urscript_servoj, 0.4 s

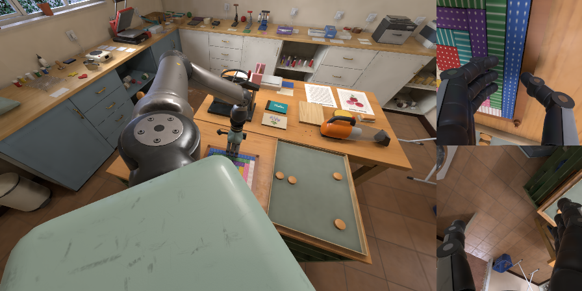R joints -3 135 20 123 -72 44 50, 390 -357 443, 0 0 -100, 0 100 0, 126, tips 0 -75 145, 23 74 147, 0 74 147, -23 74 147. L joints 84 76 -115 95 -64 7 -23, 374 473 45, -14 -16 -98, 64 74 -21, 32, tips 0 26 145, 23 -24 147, 0 -24 147, -23 -24 147. Torso joints 866. Base. Head 64 52. Camera 85 68 727, 27 55 -79, 90 -44 0
servoj([-0.0542, 2.3510, 0.3532, 2.1499, -1.2579, 0.7690, 0.8744]) # right
rq_move(0) # right
set_thumb([0.000, -0.075, 0.145]) # right
set_index([0.023, 0.074, 0.147]) # right
set_middle([0.000, 0.074, 0.147]) # right
set_ring([-0.023, 0.074, 0.147]) # right
servoj([1.4630, 1.3326, -2.0090, 1.6584, -1.1130, 0.1229, -0.4062]) # left
rq_move(191) # left
set_thumb([0.000, 0.026, 0.145]) # left
set_index([0.023, -0.024, 0.147]) # left
set_middle([0.000, -0.024, 0.147]) # left
set_ring([-0.023, -0.024, 0.147]) # left
set_torso([0.866])
set_base([0.000, 0.000, 0.0000])
set_head([1.1132, 0.9060])

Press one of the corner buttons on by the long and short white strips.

servoj([-0.0568, 2.3524, 0.3541, 2.1483, -1.2569, 0.7691, 0.8746]) # right
servoj([1.5123, 1.3927, -1.9737, 1.7670, -1.1717, 0.0372, -0.3602]) # left
rq_move(190) # left
set_thumb([0.000, 0.025, 0.145]) # left
set_index([0.023, -0.023, 0.146]) # left
set_middle([0.000, -0.023, 0.147]) # left
set_ring([-0.023, -0.023, 0.147]) # left
set_base([0.000, 0.000, 0.0001])
set_head([1.1116, 0.9065])
